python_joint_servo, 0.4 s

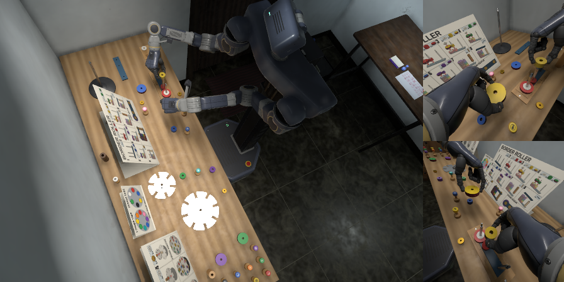R joints 82 43 -55 79 80 -102 -45, 385 -378 151, -25 34 -91, 80 60 0, 16, tips 15 26 124, 15 69 125, 7 45 64, -10 41 58, -22 41 52. L joints -90 51 77 89 -18 -69 -11, 415 -193 160, -18 -38 -91, -90 43 0, 33, tips 15 -14 124, 15 -79 125, 6 -45 63, -10 -43 56, -22 -42 51. Torso joints 652. Base. Camera 656 430 1393, -26 -26 -93, -89 44 13
right.servo_j([1.437, 0.757, -0.965, 1.370, 1.402, -1.773, -0.781])
right.gripper.move(0.016)
right.move_thumb(0.015, 0.026, 0.124)
right.move_index(0.015, 0.069, 0.125)
right.move_middle(0.007, 0.045, 0.064)
right.move_ring(-0.010, 0.041, 0.058)
right.move_little(-0.022, 0.041, 0.052)
left.servo_j([-1.572, 0.893, 1.349, 1.554, -0.318, -1.200, -0.200])
left.gripper.move(0.033)
left.move_thumb(0.015, -0.014, 0.124)
left.move_index(0.015, -0.079, 0.125)
left.move_middle(0.006, -0.045, 0.063)
left.move_ring(-0.010, -0.043, 0.056)
left.move_little(-0.022, -0.042, 0.051)
torso.move(0.652)
base.move(0.000, 0.000, 0.000)

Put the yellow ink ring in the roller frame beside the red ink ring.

right.servo_j([1.438, 0.744, -0.970, 1.355, 1.389, -1.761, -0.803])
right.gripper.move(0.001)
right.move_thumb(0.016, 0.032, 0.123)
right.move_index(0.016, 0.063, 0.124)
right.move_little(-0.021, 0.041, 0.053)
left.gripper.move(0.018)
left.move_thumb(0.016, -0.023, 0.123)
left.move_index(0.016, -0.071, 0.125)
left.move_ring(-0.010, -0.043, 0.055)
